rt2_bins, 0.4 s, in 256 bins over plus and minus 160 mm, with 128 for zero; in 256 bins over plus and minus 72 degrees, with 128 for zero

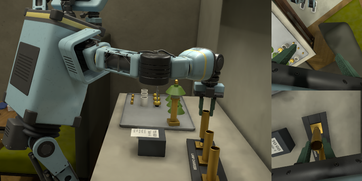R 379 -579 996, 0 0 -100, 70 -72 0, 31. L 353 249 1213, 0 0 -100, 0 100 0, 110. Base. Camera -516 -1195 1382, 62 73 -28, 77 -64 4

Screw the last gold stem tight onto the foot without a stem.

0 128 128 121 128 128 128 200 128 128 128 128 128 128 0 128 128 128
